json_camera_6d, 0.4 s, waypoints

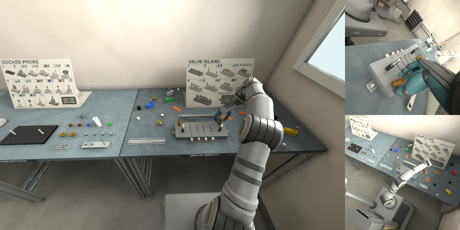R 262 29 676, 0 72 70, -97 18 -18, 27, tips 12 19 105, 18 59 106, 4 58 105. Base. Camera 552, 0 -72 -70
{"arm": {"position": [0.262, 0.029, 0.676], "rotation": [0.254, 0.674, -0.693, -0.967, 0.177, -0.183], "gripper": 0.027, "thumb": [0.012, 0.019, 0.105], "index": [0.018, 0.059, 0.106], "middle": [0.004, 0.058, 0.105]}, "base": [0.000, 0.000, 0.000]}

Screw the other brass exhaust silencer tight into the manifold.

{"arm": {"position": [0.262, 0.029, 0.676], "rotation": [0.262, 0.670, -0.695, -0.965, 0.182, -0.188], "gripper": 0.014, "thumb": [0.012, 0.025, 0.105], "index": [0.018, 0.052, 0.106], "middle": [0.004, 0.053, 0.105]}, "base": [0.000, 0.000, 0.000]}
